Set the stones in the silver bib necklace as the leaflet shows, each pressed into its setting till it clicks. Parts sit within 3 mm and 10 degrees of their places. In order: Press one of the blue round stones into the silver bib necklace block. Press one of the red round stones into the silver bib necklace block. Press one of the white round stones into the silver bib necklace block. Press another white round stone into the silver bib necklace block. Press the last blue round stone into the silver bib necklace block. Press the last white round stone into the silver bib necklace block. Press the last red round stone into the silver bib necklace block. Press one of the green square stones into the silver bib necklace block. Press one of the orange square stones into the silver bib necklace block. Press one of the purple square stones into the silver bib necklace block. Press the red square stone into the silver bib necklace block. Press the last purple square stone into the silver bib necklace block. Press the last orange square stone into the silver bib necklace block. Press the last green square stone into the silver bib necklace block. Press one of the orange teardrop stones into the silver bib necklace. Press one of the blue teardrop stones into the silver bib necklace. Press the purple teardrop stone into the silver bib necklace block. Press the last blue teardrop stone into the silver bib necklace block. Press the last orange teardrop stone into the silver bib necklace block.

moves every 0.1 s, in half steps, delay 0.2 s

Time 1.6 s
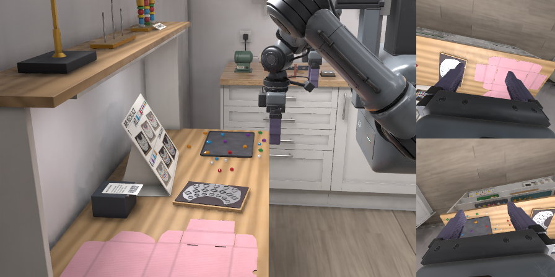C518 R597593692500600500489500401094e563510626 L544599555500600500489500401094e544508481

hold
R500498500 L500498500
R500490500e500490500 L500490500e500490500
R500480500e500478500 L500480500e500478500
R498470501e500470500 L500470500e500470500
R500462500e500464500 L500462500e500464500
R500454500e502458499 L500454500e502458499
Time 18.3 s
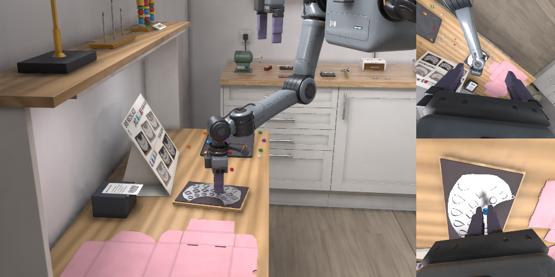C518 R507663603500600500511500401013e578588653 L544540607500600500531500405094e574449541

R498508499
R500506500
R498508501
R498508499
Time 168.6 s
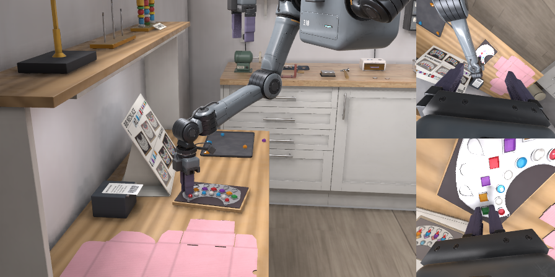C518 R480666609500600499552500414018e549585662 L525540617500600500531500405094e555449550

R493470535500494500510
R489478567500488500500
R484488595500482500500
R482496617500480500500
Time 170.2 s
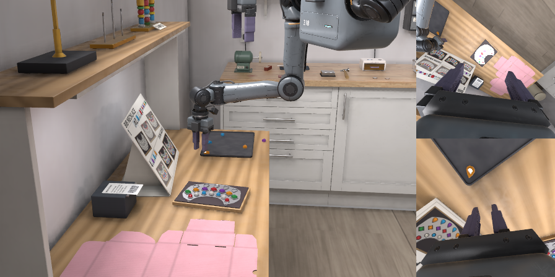C518 R491658696500600499589500454028e576592685 L525540617500600500531500405094e555449550

R600510585502478499500
R606516579502478499500
R607518575500478500500
R596518563500480500500
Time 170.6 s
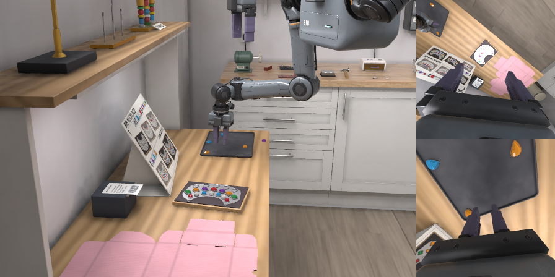C518 R512660716499600499596500470028e588592682 L525540617500600500531500405094e555449550

R578518549500484500500
R556516537499488498500
R536512526499492498500
R518508514
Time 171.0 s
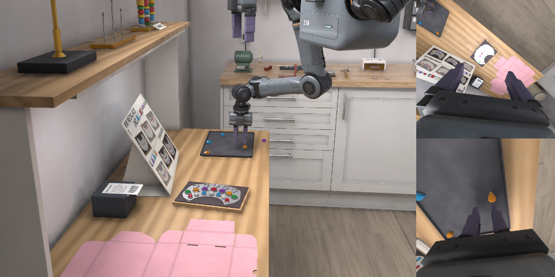C518 R532664728500600499599500484028e598589684 L525540617500600500531500405094e555449550

R509504504
R502502501
R500502500
hold
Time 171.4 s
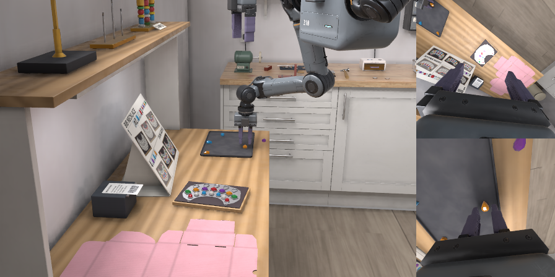C518 R536665731500600499599500487028e601589686 L525540617500600500531500405094e555449550

hold
hold
R496502499
R495504497
R496508499
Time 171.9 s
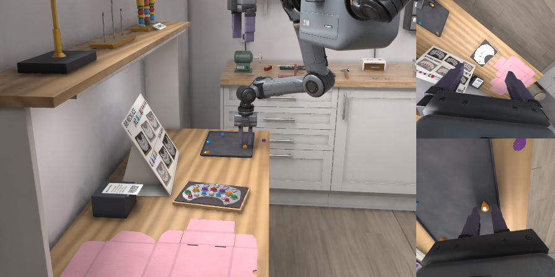C518 R536666731500600499599500486028e601588687 L525540617500600500531500405094e555449550

R498510501500498500500
R500512500
R500512500
R500510500
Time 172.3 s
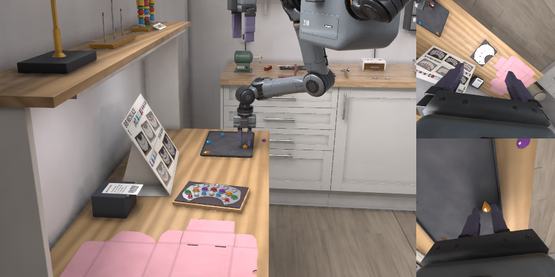C518 R535667731500600499599500487028e602588688 L525540617500600500531500405094e555449550

R500506500
hold
hold
R500500500501500502472
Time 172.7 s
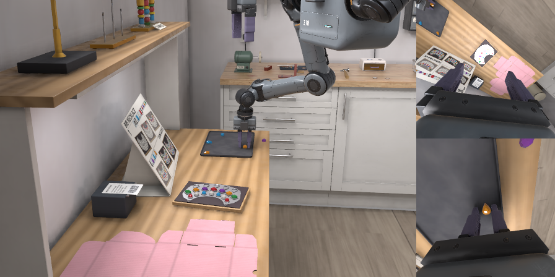C518 R535669731500600499599500487028e603588690 L525540617500600500531500405094e555449550

hold
hold
hold
hold
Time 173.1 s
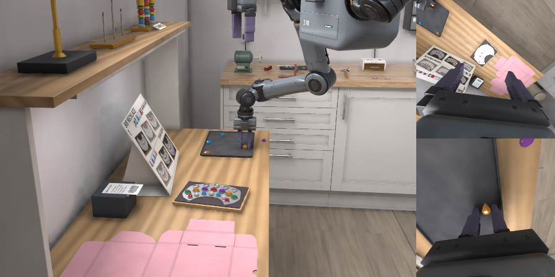C518 R535669731500600499599500487028e604587690 L525540617500600500531500405094e555449550

hold
hold
hold
R498488501
R496474499500502500500
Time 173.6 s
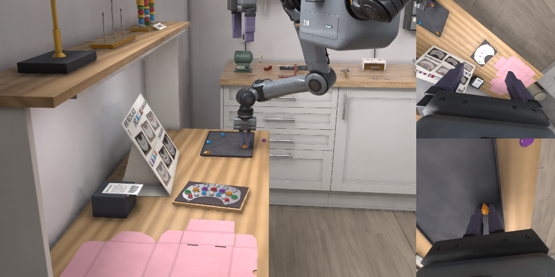C518 R535669731499600499599500487017e604587690 L525540617500600500531500405094e555449550

R485468492500510500500
R471468483499520498500
R444472468499536498500
R417476454499552498500
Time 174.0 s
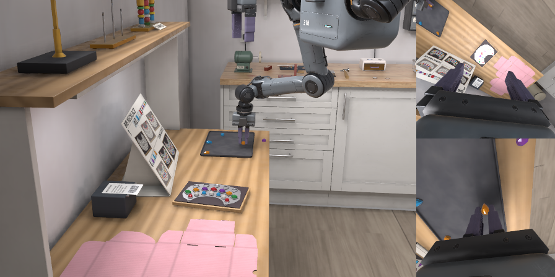C518 R534665730499600499599501484017e601589686 L525540617500600500531500405094e555449550

R398482445500564500500
R388488439502572499500
R387492433502574499500
R388494429500574500500
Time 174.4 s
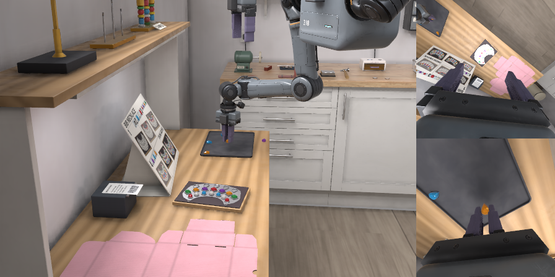C518 R514659719500600499582500443017e589591679 L525540617500600500531500405094e555449550

R390496424499574502500
R397498418499574502500
R411500408500574500500
R423498399500574500500
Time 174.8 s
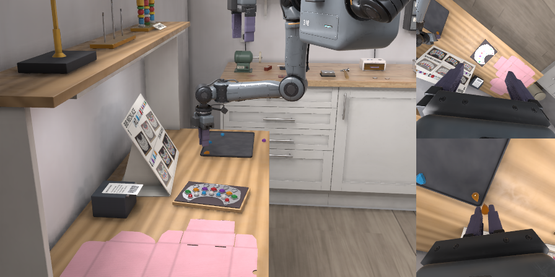C518 R489658704499600499538500408017e578592684 L525540617500600500531500405094e555449550

R444496387500574500500
R470496375500574500500
R505496374501572502500
R532496380499572502500
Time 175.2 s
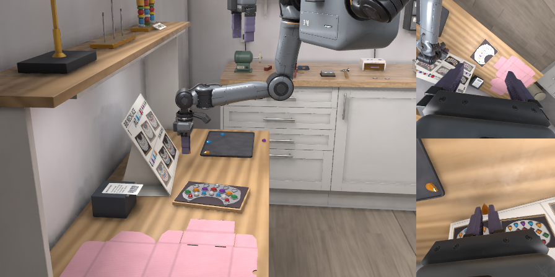C518 R474658680500600500482500402017e565592684 L525540617500600500531500405094e555449550

R556502385498574501500
R570504390498574499500
R581504395499574498500
R587502400500574500500
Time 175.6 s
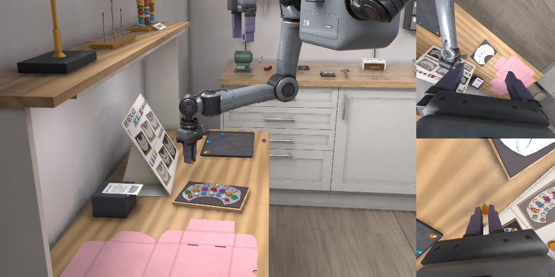C518 R480657657499600500438499422017e567592679 L525540617500600500531500405094e555449550

R592502405500574500500
R594500410500572500500
R586502421499566498500
R573504435499558498500
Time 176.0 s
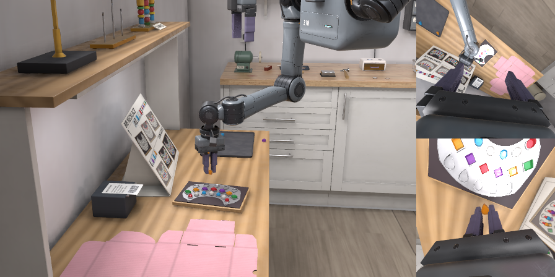C518 R501658631499600500403499474017e573592678 L525540617500600500531500405094e555449550

R559506449500546500500
R546508463500534500500
R531508477499522498500
R518508483500514500500
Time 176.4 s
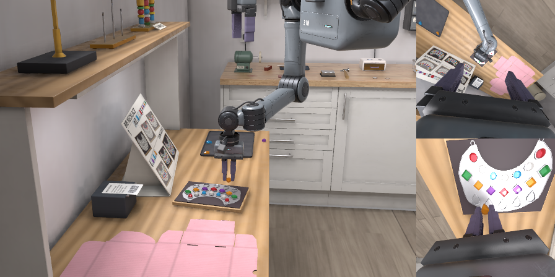C518 R516659617499600501401499514017e576592673 L525540617500600500531500405094e555449550

R508508492
R505508497500502500500
R500506500
R498504499
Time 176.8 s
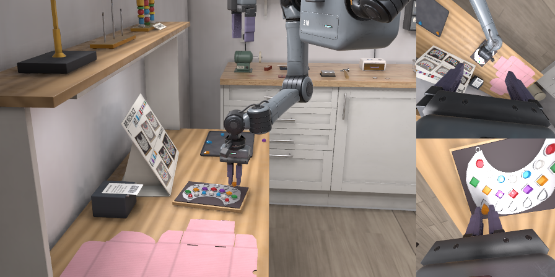C518 R520661614499600501403499524017e579591669 L525540617500600500531500405094e555449550

hold
R500502500
R501502502
hold
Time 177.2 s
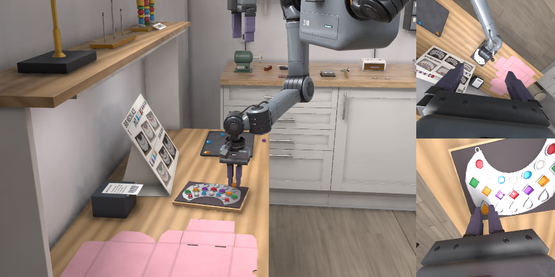C518 R520662614499600500403499524017e580591668 L525540617500600500531500405094e555449550

hold
R500504500500502500500
R500508500
R502510499
R500510500e508500500
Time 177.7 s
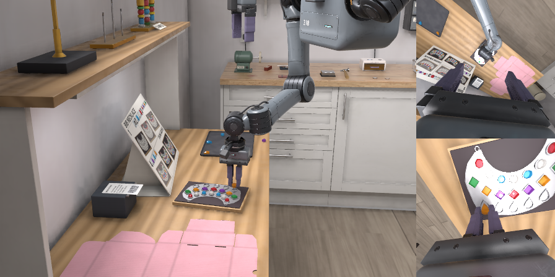C518 R520662614499600500403499524017e580591668 L525540617500600500531500405094e555449550

R500510500e505500503
R498508501e503500503
R499506498e504500501
R500506500
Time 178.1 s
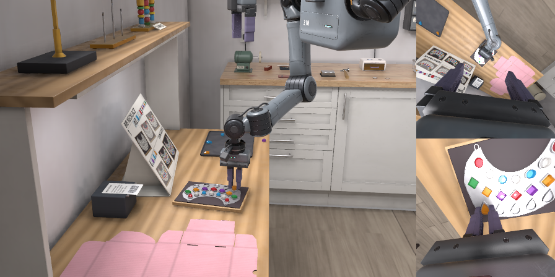C518 R520664614499600501403499525017e581591667 L525540617500600500531500405094e555449550

R500506500
hold
hold
R500500500
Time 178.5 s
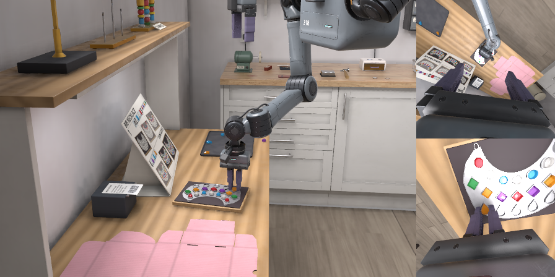C518 R520666614499600500403499525017e582590667 L525540617500600500531500405094e555449550

R500498500
hold
hold
hold
R498500501500500500515
R498500501500500500504
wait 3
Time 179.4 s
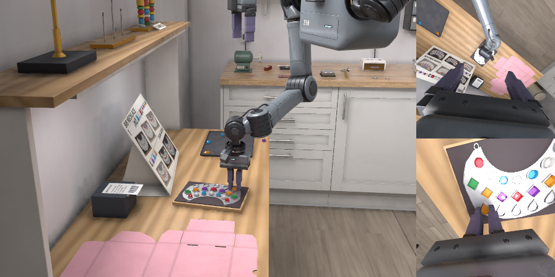C518 R520666614499600501403499524017e582590667 L525540617500600500531500405094e555449550

hold
hold
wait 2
R500490500
R501478502
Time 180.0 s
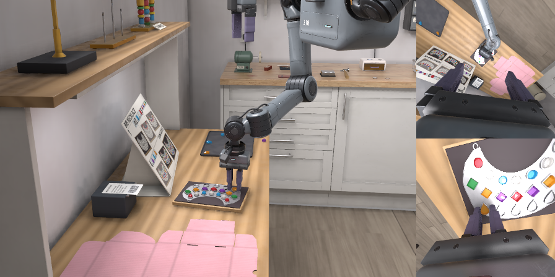C518 R520666614499600501403499525021e582591667 L525540617500600500531500405094e555449550

R498470515
R499468527
R499480521e487506545
Re495504536
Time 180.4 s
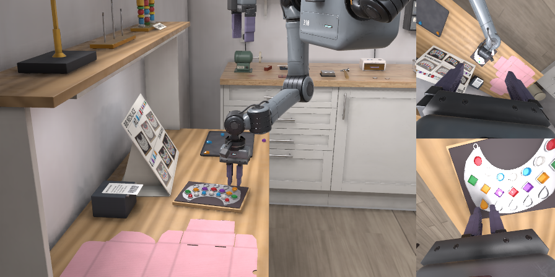C518 R520661616499600500403499524021e580591671 L525540617500600500531500405094e555449550

Re502502529
R500500500e503502526
Re504502524
Re505502519
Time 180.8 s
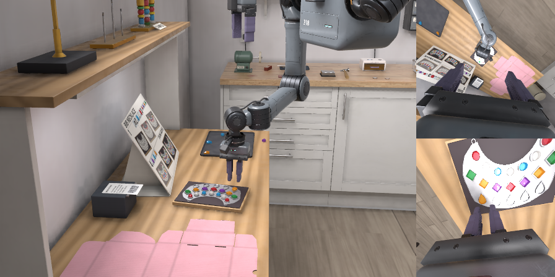C518 R520659618499600501403499524021e578592679 L525540617500600500531500405094e555449550

Re507500517
hold
Re505500511
hold
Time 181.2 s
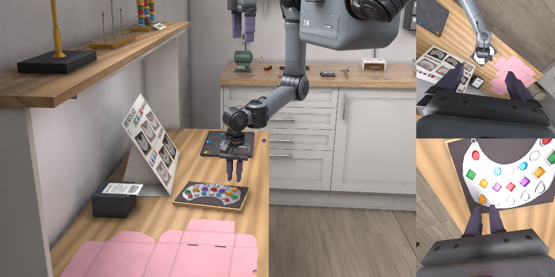C518 R520659618499600501403499525021e578592684 L525540617500600500531500405094e555449550

Re503500510
R500500508499500498507
R495498551500498500500
R493496591
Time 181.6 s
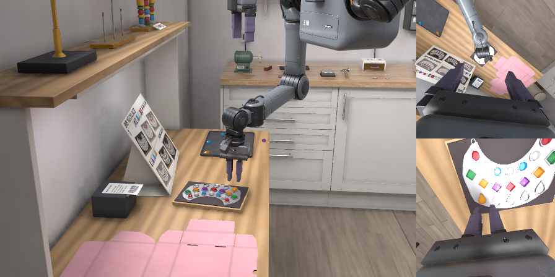C518 R520659618499600501403499524021e579592686 L525540617500600500531500405094e555449550

R495498619500496500500
R495500626
R494502630500496500500
R492504633500496500500
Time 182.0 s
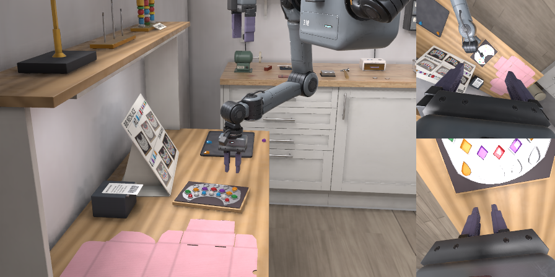C518 R519658639499600500403499522028e588591693 L525540617500600500531500405094e555449550

R493502635500496500500
R493500635500496500500e541490462
R492498633502496499500
R493496635
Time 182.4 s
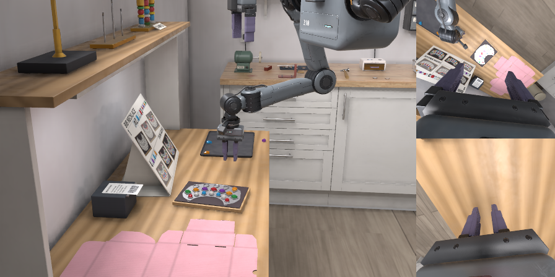C518 R518659669499600499402500519028e604587691 L525540617500600500531500405094e555449550

R493500628500496500500
R491502629
R487502630502496499500e437518482
R485500630502496501500e427520505
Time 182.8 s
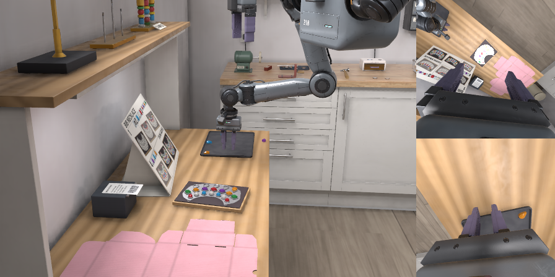C518 R517658694500600500401500517028e604587678 L525540617500600500531500405094e555449550

R488498634502496501500
R493500635500496500500
R490502633
R486504632502496499500
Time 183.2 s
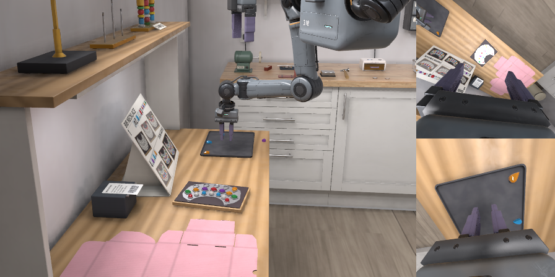C518 R515659727499600500401499514028e588591677 L525540617500600500531500405094e555449550

R488510632502496499500
R491516627500496500500
R490518608
R491520588502498499500
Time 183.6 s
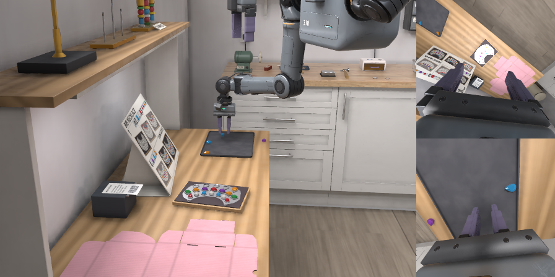C518 R514660753499600500401499511028e574592692 L525540617500600500531500405094e555449550

R496518563
R499512542
R499508519
R498506507
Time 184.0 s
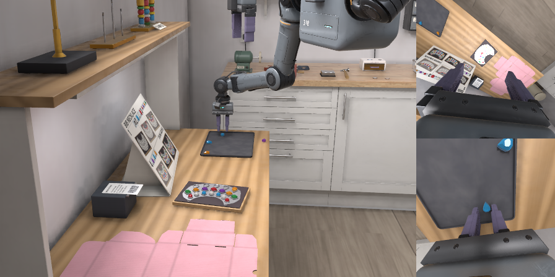C518 R512664773500600500400500509028e568588710 L525540617500600500531500405094e555449550

hold
hold
hold
hold
R500506500500498500500
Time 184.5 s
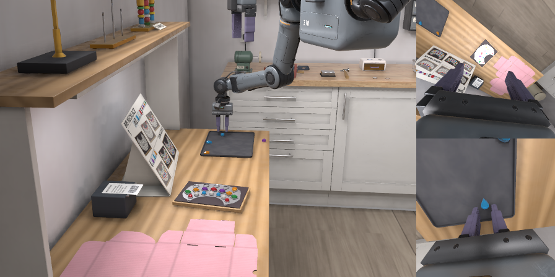C518 R512666776500600500400500509028e567587712 L525540617500600500531500405094e555449550

R500512500500496500500
R501514502
R502514499
R500510500
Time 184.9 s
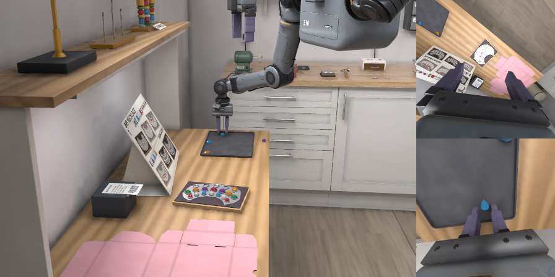C518 R512667776500600500400500508028e568587713 L525540617500600500531500405094e555449550

hold
R500502500
R500502500500500500472
hold
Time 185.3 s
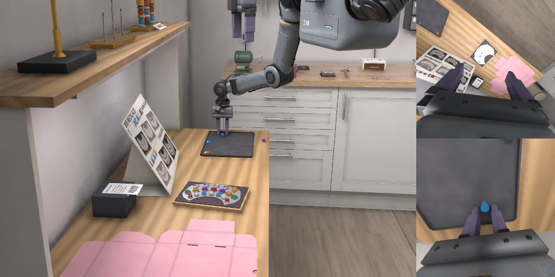C518 R512669776500600500400500508028e568586714 L525540617500600500531500405094e555449550

hold
hold
hold
hold
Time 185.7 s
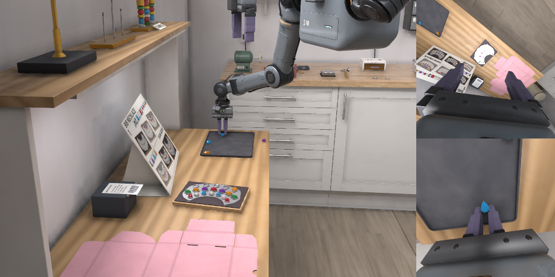C518 R512669776500600500400500508017e568586714 L525540617500600500531500405094e555449550

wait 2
R500488500
R501476496
R499470482
R498472463
R496476433500502500500
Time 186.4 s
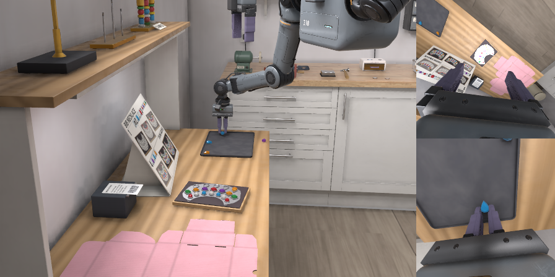C518 R512667776499600500400499508017e568587713 L525540617500600500531500405094e555449550

R495482404500504500500
R495488381500504500500
R495492373500504500500
R495494367498504501500
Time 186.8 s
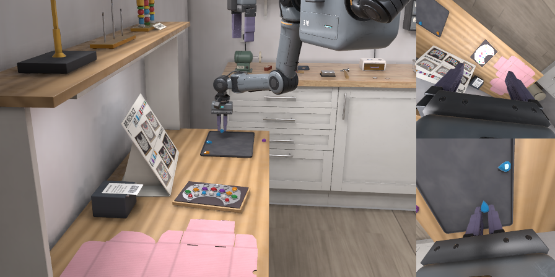C518 R511661762499600501400499509017e571591699 L525540617500600500531500405094e555449550

R495498365498504499500
R496502364499504498500
R496504364500504500500
R500500363498504501500
